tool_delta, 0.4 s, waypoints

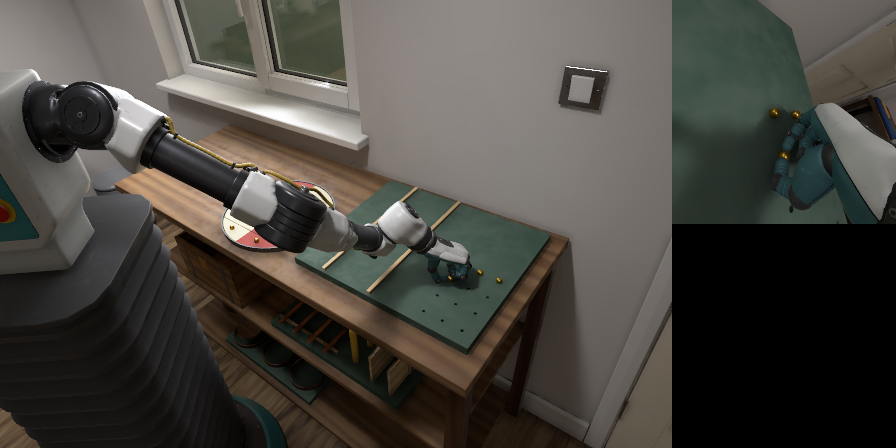R 191 795 781, 9 98 -19, 98 -5 17, 3, tips 18 33 106, 18 57 108, 6 44 66, -10 41 59, -22 41 53. Base. Camera 814, -6 60 79, 99 11 0

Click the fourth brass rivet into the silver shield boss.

R498502496500500500497t501506497i501494497m500501498r500502497l500501498 B500500500
